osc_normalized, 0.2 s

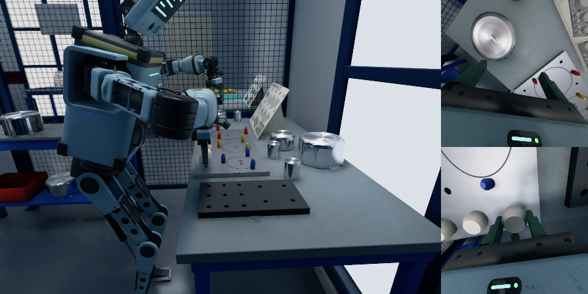R 343 -177 56, 1 0 -100, 0 -100 0, 48. L 410 465 188, 14 10 -99, 57 -82 0, 110. Base. Camera 361 -1017 406, 4 94 -34, 100 -5 -1

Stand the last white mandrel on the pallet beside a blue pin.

[0.000, 0.000, -0.070, 0.000, 0.000, 0.000, 0.31, 0.000, 0.000, 0.000, 0.000, 0.000, 0.000, -1.00, 0.000, 0.000, 0.000]
